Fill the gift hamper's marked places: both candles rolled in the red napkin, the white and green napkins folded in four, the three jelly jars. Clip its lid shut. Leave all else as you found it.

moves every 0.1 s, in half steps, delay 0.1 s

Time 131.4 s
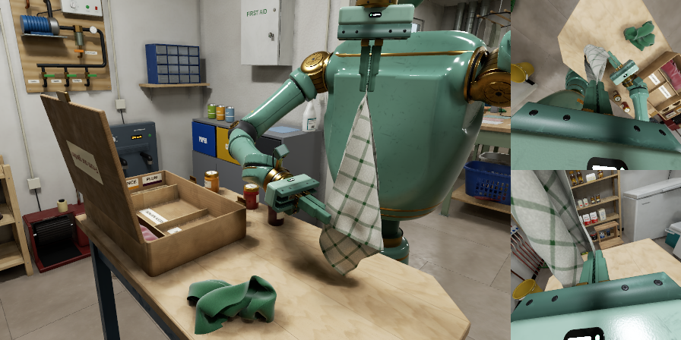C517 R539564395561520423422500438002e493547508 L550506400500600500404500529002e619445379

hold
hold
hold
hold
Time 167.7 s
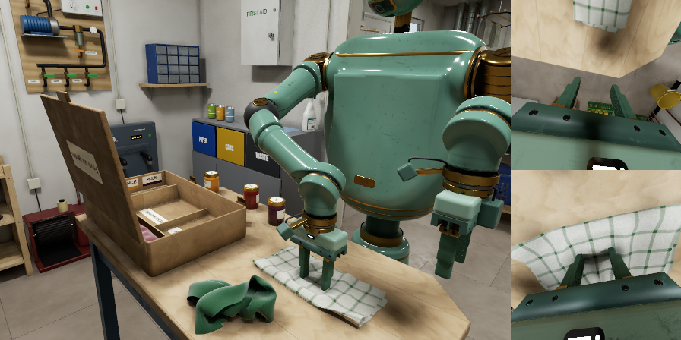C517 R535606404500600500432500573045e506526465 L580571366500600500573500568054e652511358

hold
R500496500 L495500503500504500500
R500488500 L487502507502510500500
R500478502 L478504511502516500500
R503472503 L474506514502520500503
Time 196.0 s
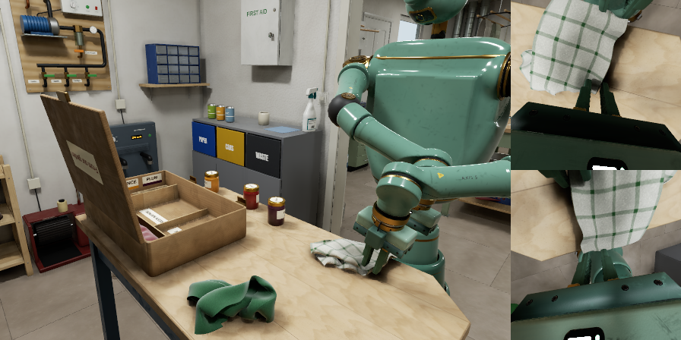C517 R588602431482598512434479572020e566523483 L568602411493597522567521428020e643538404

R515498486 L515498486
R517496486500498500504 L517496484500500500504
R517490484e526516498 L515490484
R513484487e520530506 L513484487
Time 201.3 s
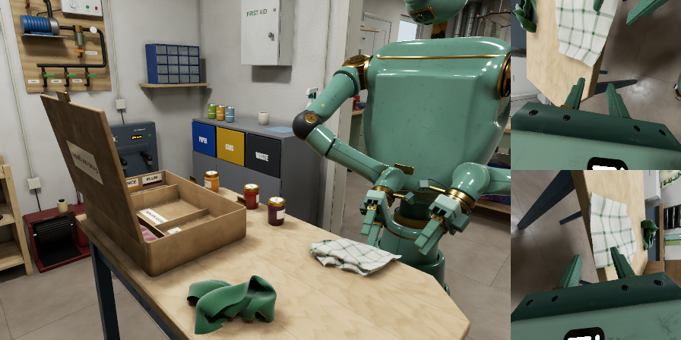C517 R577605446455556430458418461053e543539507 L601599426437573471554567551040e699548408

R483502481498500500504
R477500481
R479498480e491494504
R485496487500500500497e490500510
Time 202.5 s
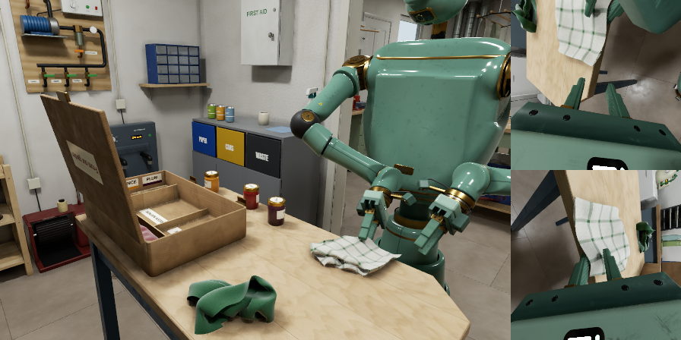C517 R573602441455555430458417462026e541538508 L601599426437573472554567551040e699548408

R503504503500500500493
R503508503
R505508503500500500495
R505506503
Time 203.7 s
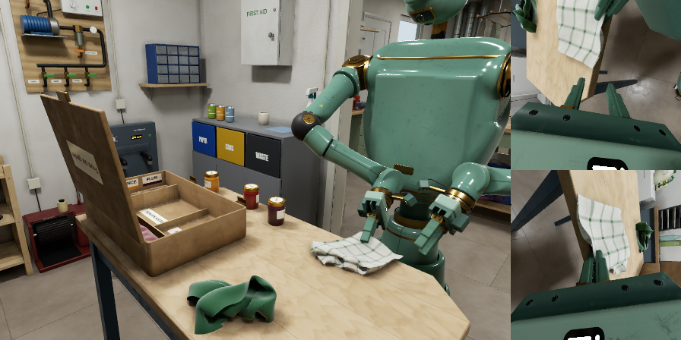C517 R574603442454554429459417463002e542539509 L601599426437573471554567551040e699548408

R511500512
R510500510
R508500508
R506500507
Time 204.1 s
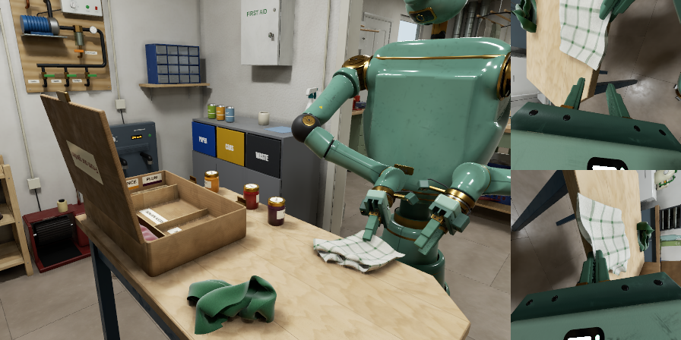C517 R576603444454554430459417462002e543541510 L601599426437573471554567551040e699548408

hold
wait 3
R500500500
L498502502498500500506
L495504505497500503500
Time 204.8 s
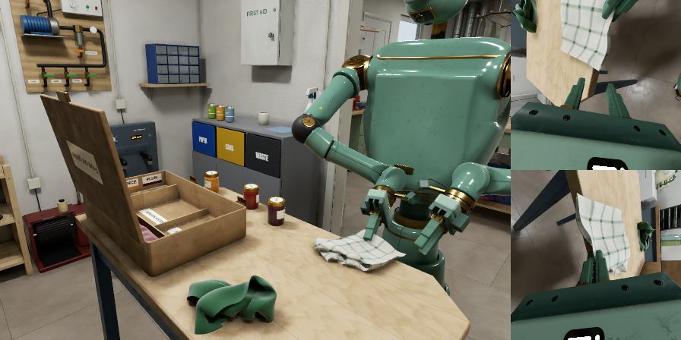C517 R577603445454555430459417462002e543542510 L601599426437573471554567551040e699548408

L492508510495500507500
L489512513492502510500
L485516514490502512506
L481516517489502513500
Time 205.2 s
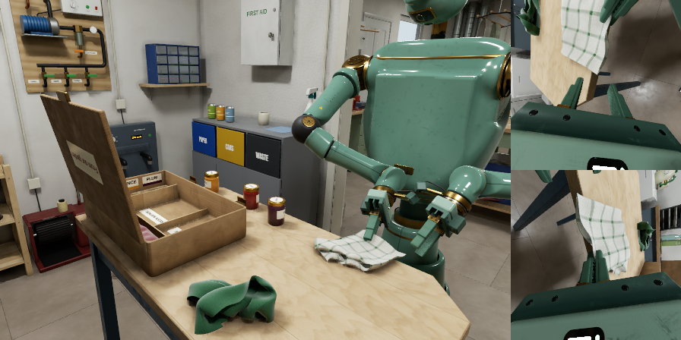C517 R577603444454555430459417462002e543542510 L600601428434569469552571548046e698551410

L482518518489502513504
L484516518489502515500
L487514515490502512500
L489510513494502510500
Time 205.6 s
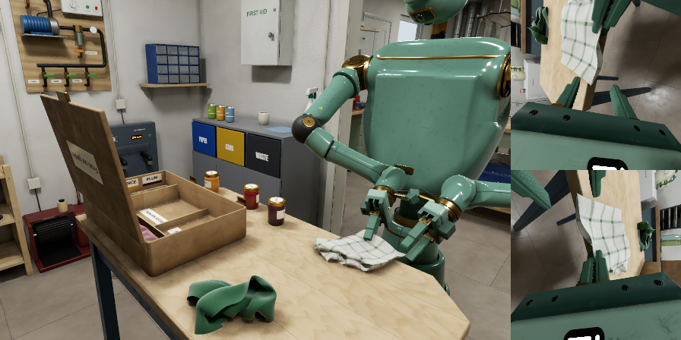C517 R577603444454555430459417462002e543542510 L596605431428559465545579541056e697556415

L487506505495500507500
L481504490
L475500479500500500505
L472498474
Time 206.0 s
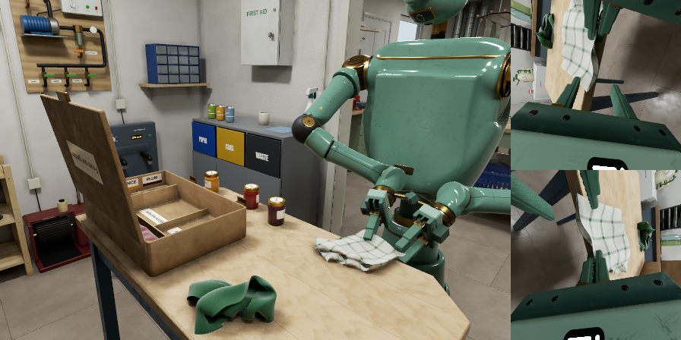C517 R577603445454555430459417462002e543542510 L593606432425554463541583538056e695559417

L474496477e478494486
L480494482500500500497e481492488
L487490489500500500489
L493488495
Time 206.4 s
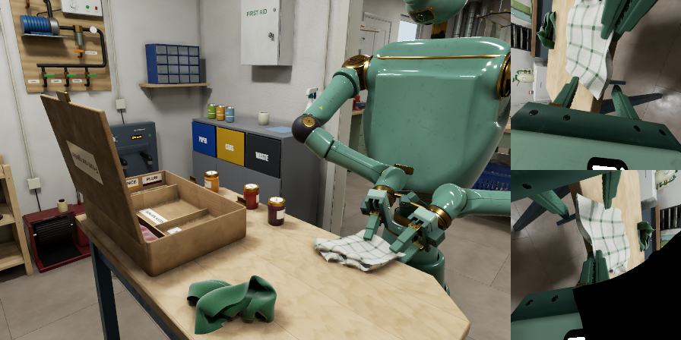C517 R577603444454555430459417462002e543541510 L587606427425554463541583538049e690557414

L500488498500500500490
L502488502
L505490503500500500488
L505492505
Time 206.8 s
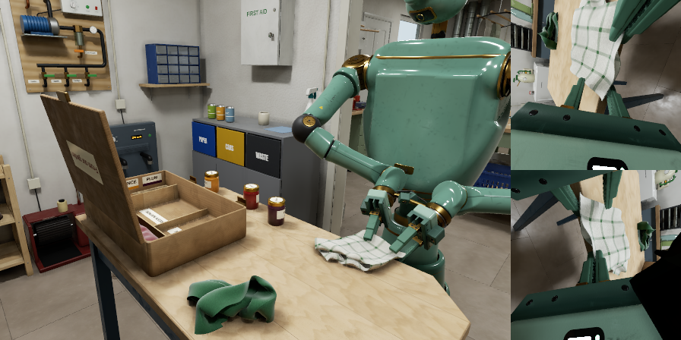C517 R577603444454555430459417462002e543541510 L586603426425555463541583538040e690557414

L503496505500500500487
L503500505
L505504505500500500493
L505506505
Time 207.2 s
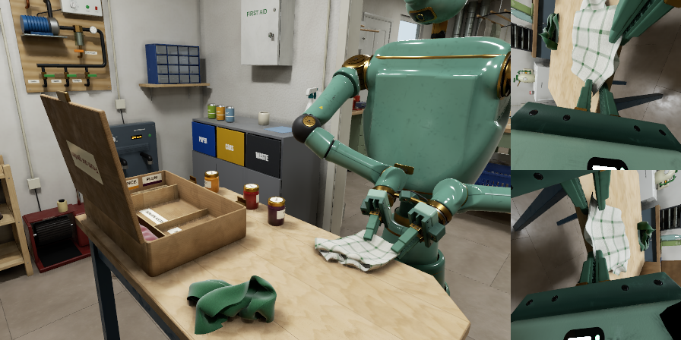C517 R577603444454555430459417462002e543541510 L587603427425555463541583539015e691557414

L505508503500500500495
L503506503
hold
hold
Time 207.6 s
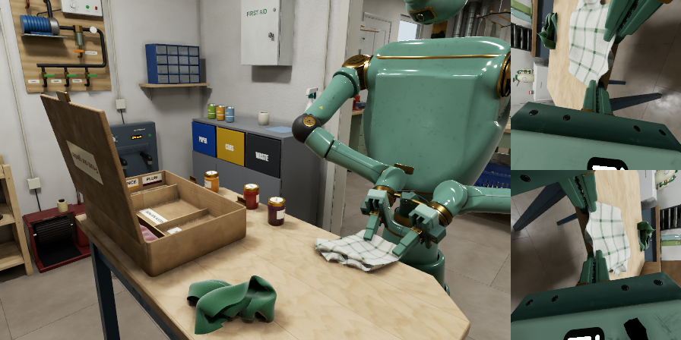C517 R577603444454555430459417462002e543541510 L588604428425555463541583539002e692557415

hold
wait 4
R500500500500500500509
hold
hold
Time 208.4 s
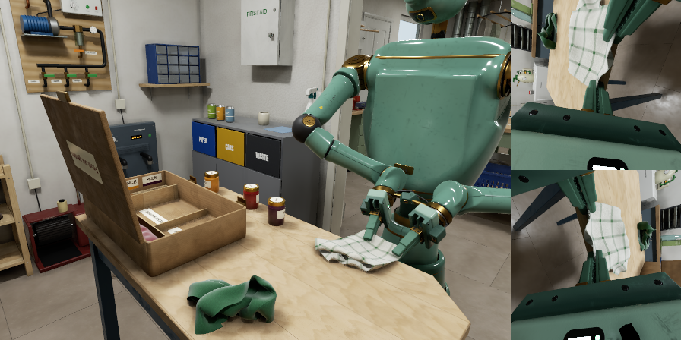C517 R577603444454555430459417462003e543541510 L588604428425555463541583539002e692557415

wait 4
R499500504
R497500505
R495500507
R495500505
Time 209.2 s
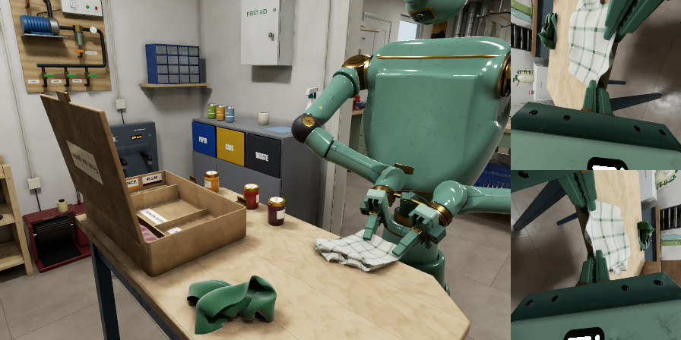C517 R576603445454555430459417462003e542541511 L588604428425555463541583539002e692557415

R495500505
R495500505 L502500500
R495500507
R495500507500500500500 L502500500
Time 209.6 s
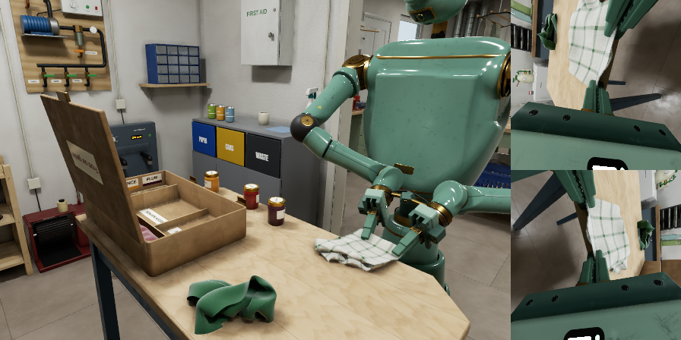C517 R575603446455555429459417462003e541541511 L588604428425555464541582539002e692557415

R494500508
R494500508
R494500508
R494500510e494496501
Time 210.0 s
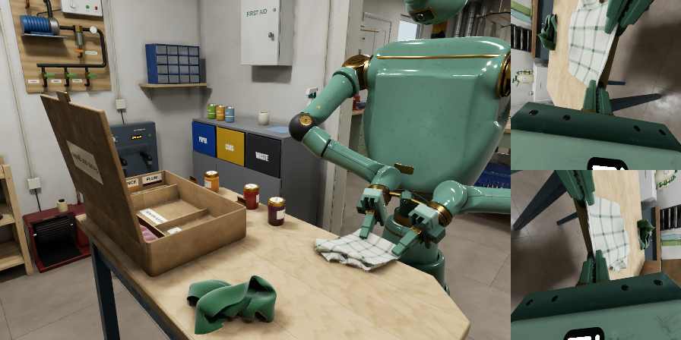C517 R575603447455555429459417462003e541541512 L588604429424555464541582539002e692557415

R494498510
R494498508
hold
hold
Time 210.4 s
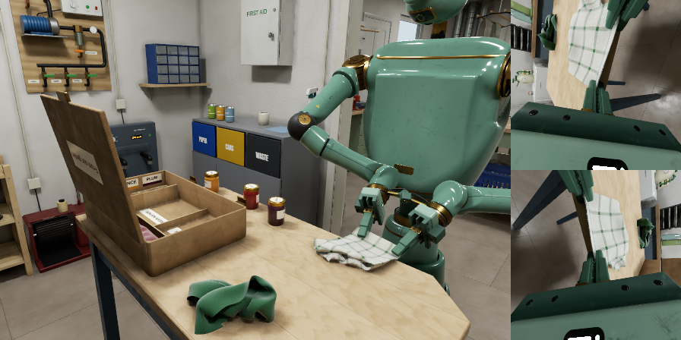C517 R574603448455555429459417462003e540540512 L588604429424555464541582539002e692557415

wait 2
R500500500500502502490
hold
R500500500500500500500
hold
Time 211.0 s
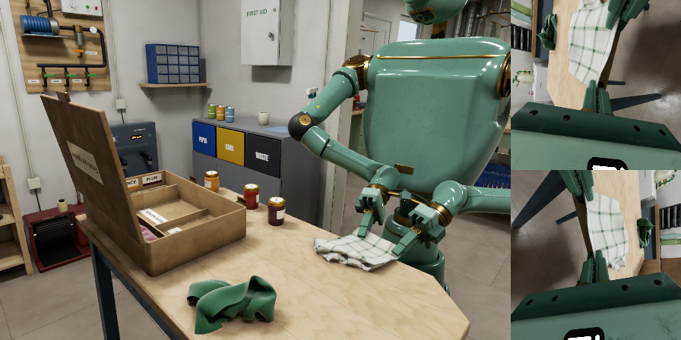C517 R574603448454554430459417463002e540540512 L588604429425555464541582539002e692557415

hold
hold
R498494500502502500500 L501494496500498498500
R495488497503502497500 L499486496501498496500
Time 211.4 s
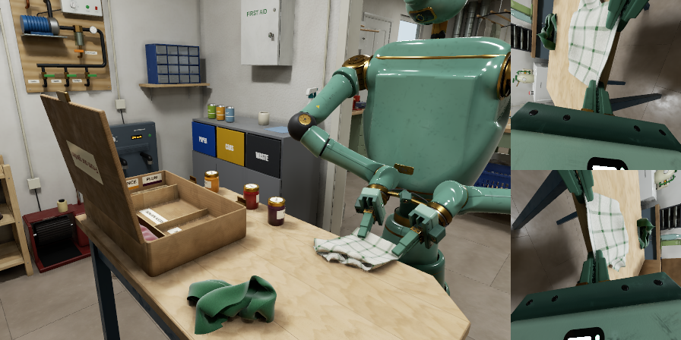C517 R574603448455555429459417462002e540540512 L588604428425555464541582539002e692557415

R490480494507500494500 L497480495505498493500
R488474492508500492500 L496474493506498490500
R486468491510500490500 L494468491508498488500
R486466491511502487500e476452495 L492462492509498486500
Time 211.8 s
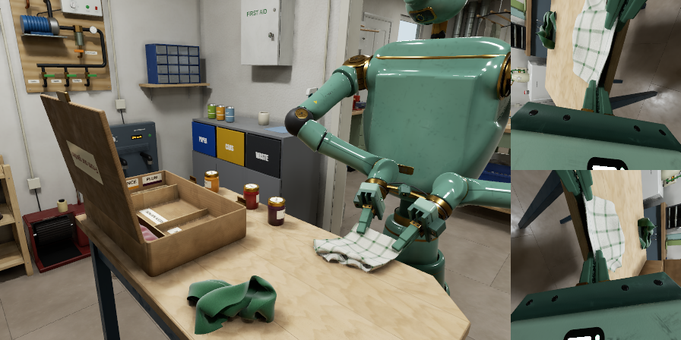C517 R572599446458560432455421459002e537536512 L587600428428560465545579542002e691556413

R486462491511502487500 L490458492509496486500
R486460491514502489500 L492458492509496486500
R485458489514500489500 L492456492509498486500
R485456489511500487500 L492454492509498486500
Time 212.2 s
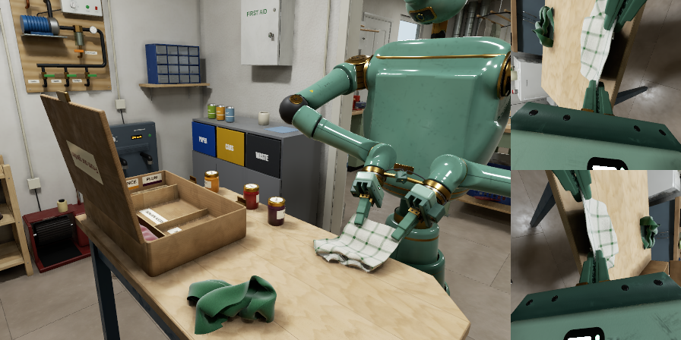C517 R569591444463569438448429452002e533527511 L585592426435569469552571548002e686554410

R483454489511500487500 L490452490510498488500e464484477
R484452491511500487500e480444502 L488452490511498487500
R484448491511500487500 L487448489511500487500
R483444489512502489500 L487446489511500487500
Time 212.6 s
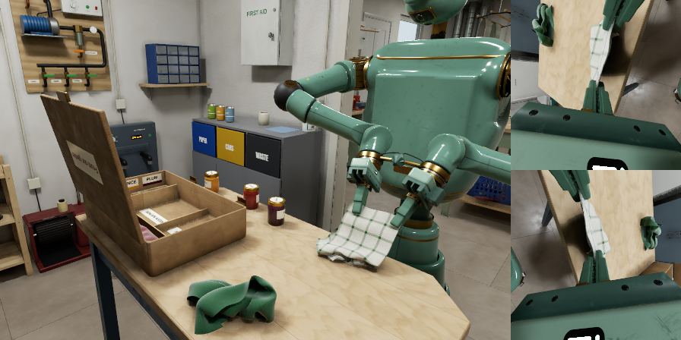C517 R566582442470577443442438447002e528516512 L583582424442577474557562554002e679551406

R483444489512502489500 L485446489511500487500
R483444489513500487500 L483444489511498485500
R484444491513500487500 L483444489511498487500
R484444491511500487500 L484444491511500487500
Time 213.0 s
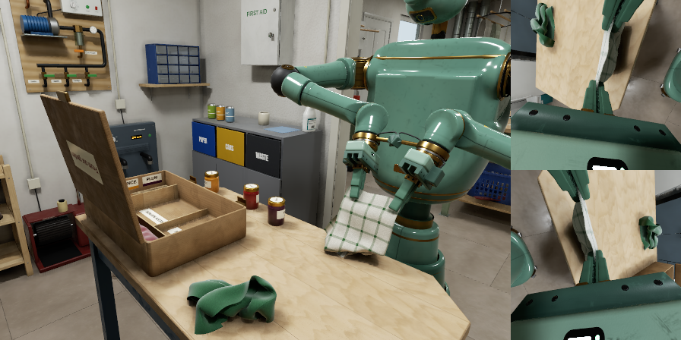C517 R563570439477584450437448442002e525505514 L580570422449584480562552559002e671546401

R486444491511500487500 L488444490511500487500
R486444493511502487500 L488446492511500487500
R488446494510502490500 L488448494510500488500
R491450496508500492500 L491450496508500490500
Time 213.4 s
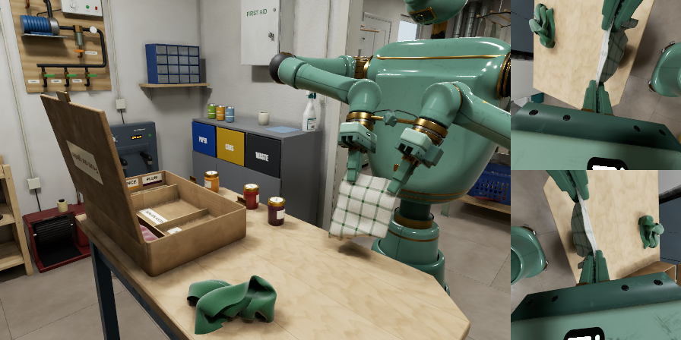C517 R560559438485589458432459439002e524496516 L577559420457589488567541562002e662537397

R493452497508500492500 L493450495506500492500
R495452497506500492500 L493452497506500492500
R493450497505500495500 L493452497505500495500
R494452499505500495500 L493454497505500495500
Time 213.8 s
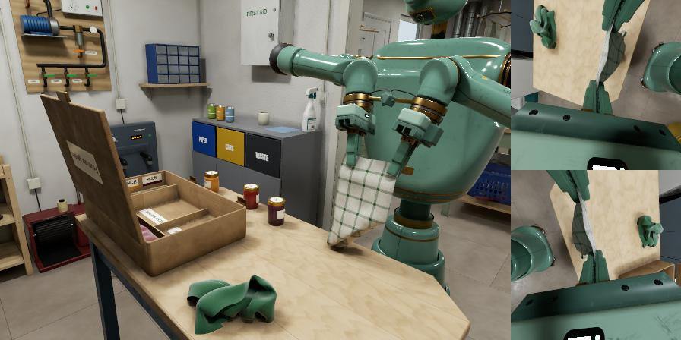C517 R559549437490592462430466437002e524489517 L575549420462592492569534564002e656528393

R493454497505500495500 L495454497505500495500e480464494
R493456497505500495500 L495454497505500495500
R493456497505500495500 L495456497505500495500
R495456497505500495500 L495456497505500495500
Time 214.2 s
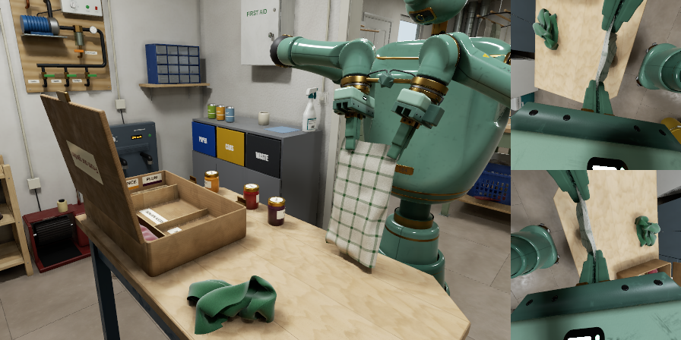C517 R557539436494594465429471435002e524484518 L574539419465594496570529565002e652520392

R496458499505500495500 L498456498505500495500
R498458498505500495500 L498456500505500495500
R498462500505500497500 L498462500505500495500
R498468500505500497500 L498468500503498495500
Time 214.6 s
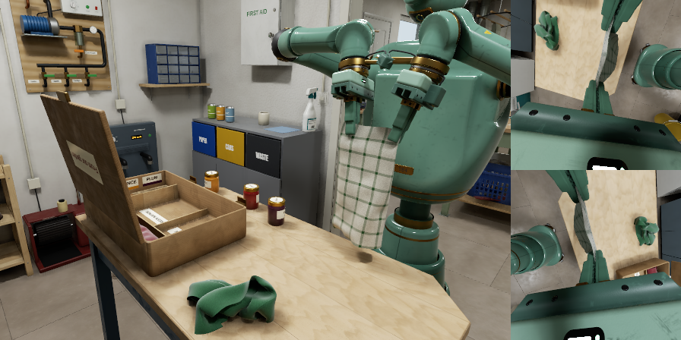C517 R556530436497595469428476435002e525479518 L573531419469595499571524566002e649511391

R500476500 L500476500503498495500
R500482502502500498500 L500480500
R500490502
hold
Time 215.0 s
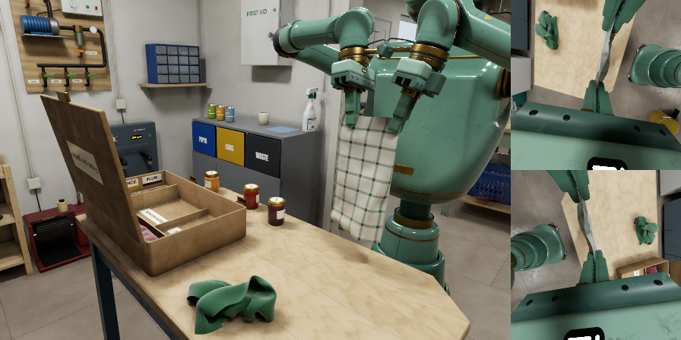C517 R556526436499596470428479434002e527476518 L573526418471596501571521567002e648505391

R500498500
hold
hold
L502498502
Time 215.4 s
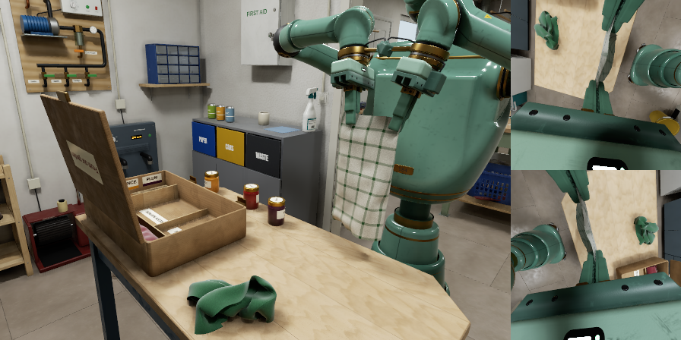C517 R556526435499596471428479434002e527476518 L573526418471596501571521567002e647505391

hold
hold
R500500502502500500500
hold
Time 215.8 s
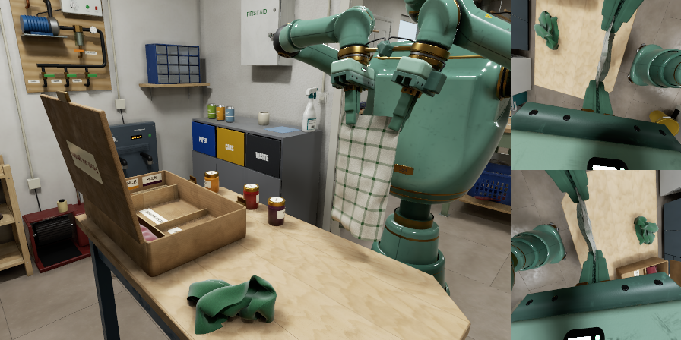C517 R556526436499596471428479434002e527476518 L573526419471596501571521567002e648505391

hold
hold
hold
hold
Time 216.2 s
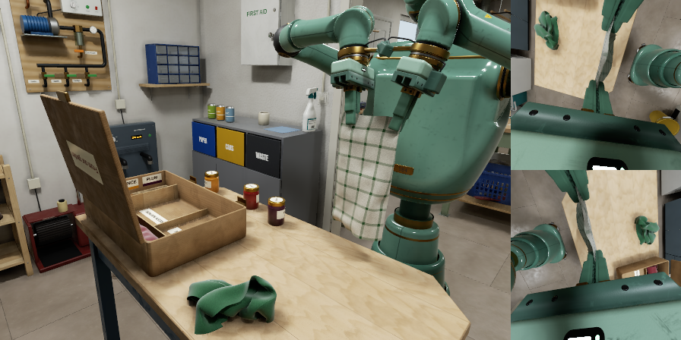C517 R556526436499596471428480434002e527476518 L573526419471596501571521567002e648505391

hold
hold
hold
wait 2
R511500512 L510502510
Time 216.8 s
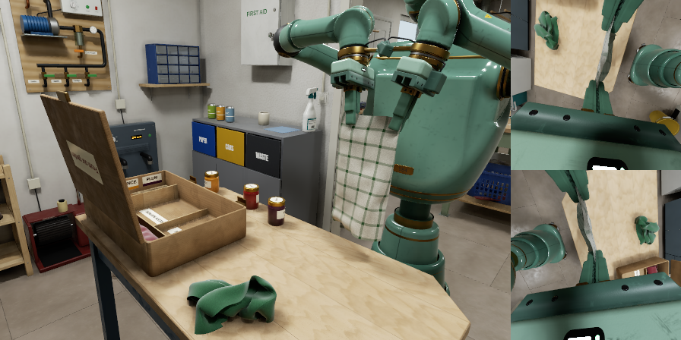C517 R556526436499596471428480434002e527476518 L573526419471596501571521567002e648505391

R522502524 L523504521502502498500e508504498
R535506537502500498500 L537506535503502497500
R543510546503500497500 L543510544503500497500
R548516551505500495500 L548516549503500495500
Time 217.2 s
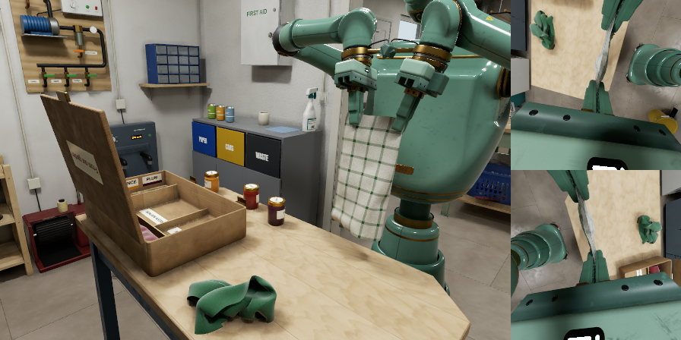C517 R560526440500596471428480434002e526475520 L577527423472596502572520567002e649505390

R548520551505500495500 L548520549505500495500
R543524544505500495500 L543524544505502495500
R535526535505500495500 L537526535505502495500
R524528523505500497500 L526530525505500495500e506522501
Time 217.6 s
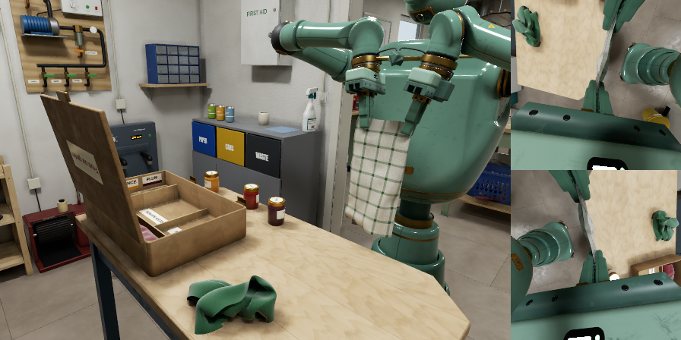C517 R570530450502596473427483434002e525474522 L586531432474596504572517567002e653505389

R515532513505500497500 L513534513505500495500
R508542506 L508542506
R503552503503500497500 L505548503502500498500
R501554504 L502552502502500498500
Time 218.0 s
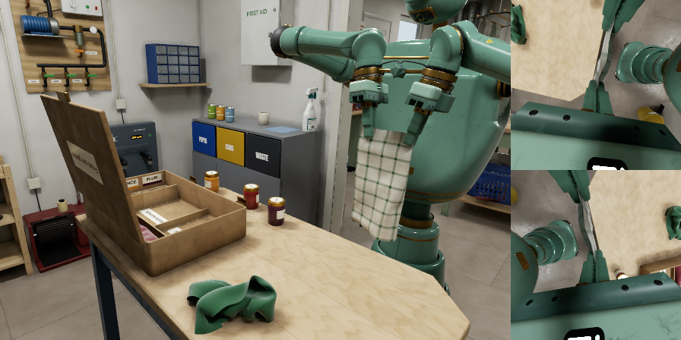C517 R573538453505597476427487433002e524477521 L590538436477597507573512567002e655511389

R500550502502500498500 L502552500502500498500
R500540500502500498500 L502540500502500498500
R498528498502500498500 L498528498502500498500
R485516489502500498500 L487514489503500497500e495520507
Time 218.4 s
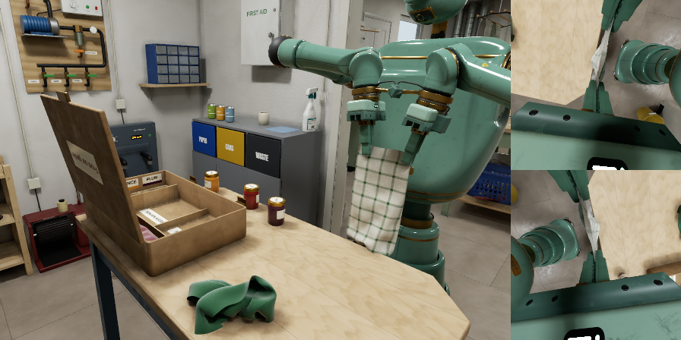C517 R573548453507597478427490433002e523484520 L590549436478597509573510567002e656519390

R472508477503500497500 L474508477503500497500
R462504466503500497500 L464504467502500498500
R459506462503500497500 L461506462502500498500
R464508467 L463508465502500498500
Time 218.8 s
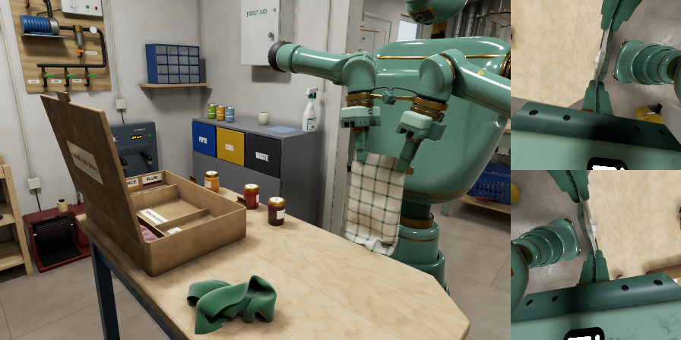C517 R568551449509598480426493433002e523488519 L585551432481598511573507568002e655522392

R469512472500500498500 L467512473
R472518477 L472516476500500500500
R472524477502500500500 L472522477
R475530479502500500500 L474528477502500498500
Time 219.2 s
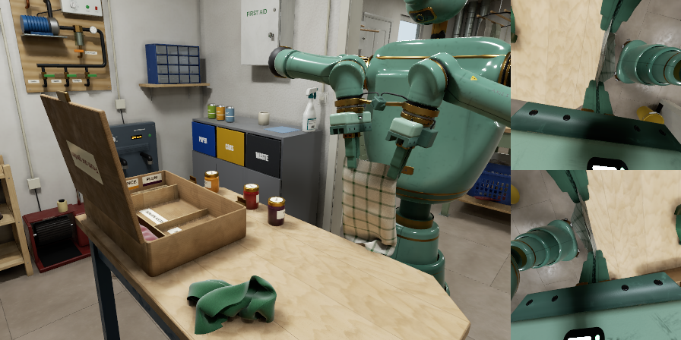C517 R561554442511598481426495432002e523492517 L578554425482598512574505568002e651523393

R477532479 L476532477e487526515
R477532481500500500500 L477532479
R477532481502500498500 L479534480500498500500
R477534481 L479534480
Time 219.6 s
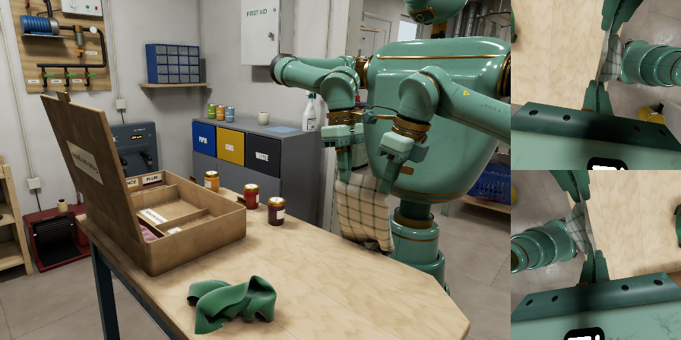C517 R556560437511598482427496432002e524497515 L573561420483598513574503568002e649528396

R477532481 L477532479500500498500
R477530481500502500500 L477530479
R475530481502502500500 L477530479502500500500
R477530479502500500500 L477530479502500500500
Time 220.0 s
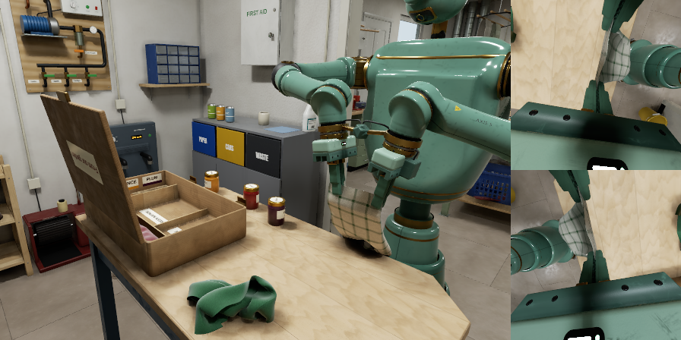C517 R551567433513598483426498433002e526503512 L568568416485598514574502568002e646532399

R477530479 L477528479
R477528479500500500500 L477528479500500500500
R477530479 L477530479
R477530479502500498500 L477530479500500498500
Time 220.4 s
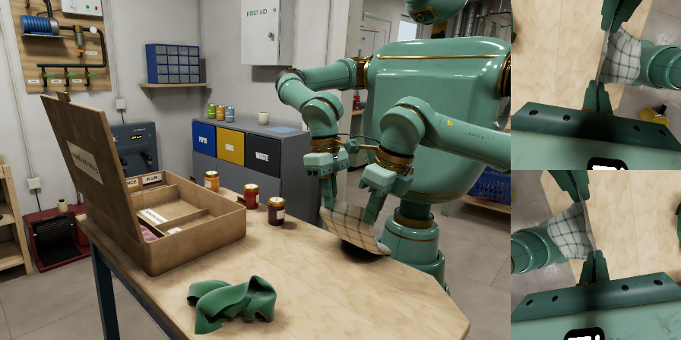C517 R546574428514598484426499432002e529508508 L563574411486598516574500568002e642534402

R477530481 L479530478
R477528481 L477528481500498500500
R480528482 L478528482
R480526482 L479526480
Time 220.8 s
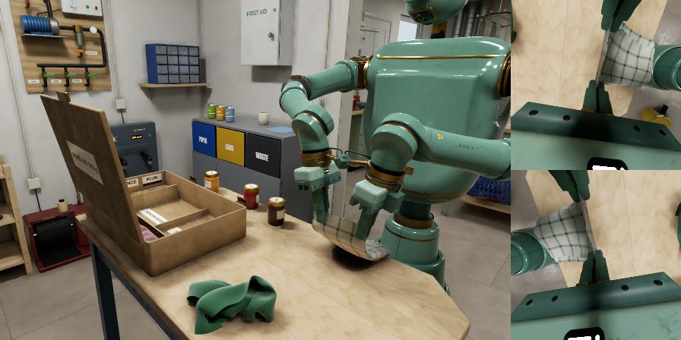C517 R541581424515598485427501432002e533513504 L558581407487598516574499568002e637535406

R480526482 L479524480
R479526480 L480524482
R482526482 L480526482
R482524484 L482524484
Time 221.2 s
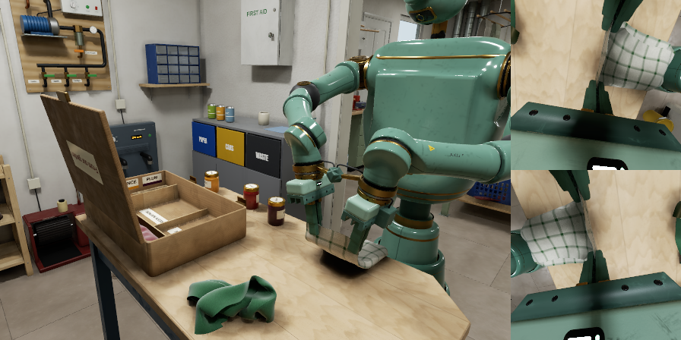C517 R537587420515598485427501432002e539517498 L554587403487598516573499568002e632535409

R485522487 L484520485
R490516490 L487514489
R492510494 L490508492
L495504495
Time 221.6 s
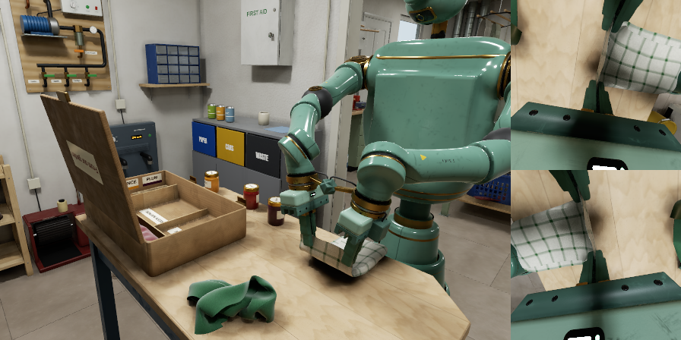C517 R534591417515598485426501432002e547520492 L550591400486598516573499568002e627533413

R500500498
hold
L502498502
hold
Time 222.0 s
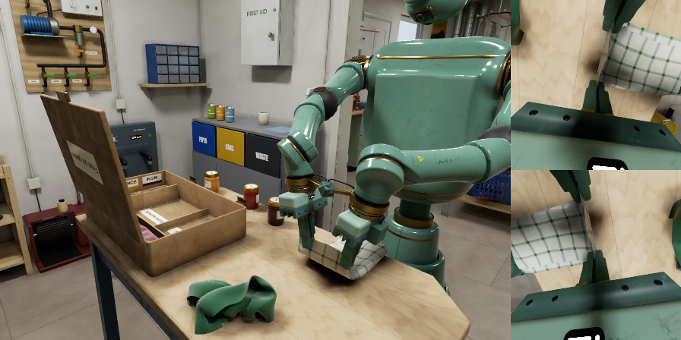C517 R533592416515598485426501432002e550520491 L549592399486598516573499568002e626533413

hold
R495506495495502507500 L497504497495500505500
R490512490490502512500 L492510492490500510500
R487518489487500515500 L489516488487500513500
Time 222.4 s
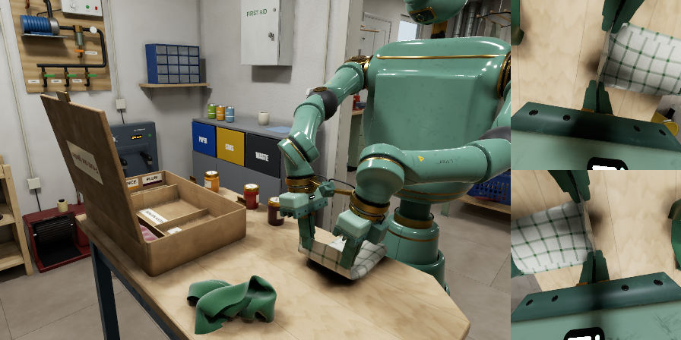C517 R533593416511598483426497433002e548520492 L549593399484598513573503568002e627534413

R485518487487500513500 L487516487487500515500
R485516489487500513500 L487516489489500513500
R490514490489500513514 L488516490490500512515
R490514492492500510508 L490512490490500510508
